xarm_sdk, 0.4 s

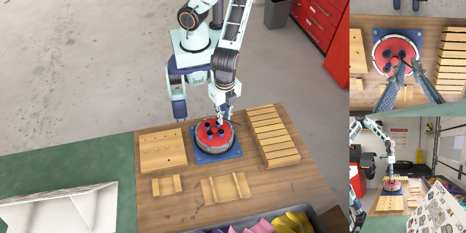R 452 31 141, 0 0 -100, -31 95 0, 19. Base. Camera 1023 -135 903, -63 -2 -77, 13 98 -13
arm.set_servo_cartesian([451.7, 30.5, 140.8, 179.8, 0.3, -162.2])
arm.set_gripper_position(116)
base.move(0.0, 0.0, 0.0)

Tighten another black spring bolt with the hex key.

arm.set_servo_cartesian([453.1, 27.8, 139.3, 179.8, 0.3, -173.5])
arm.set_gripper_position(0)
base.move(0.0, -0.1, 0.0)
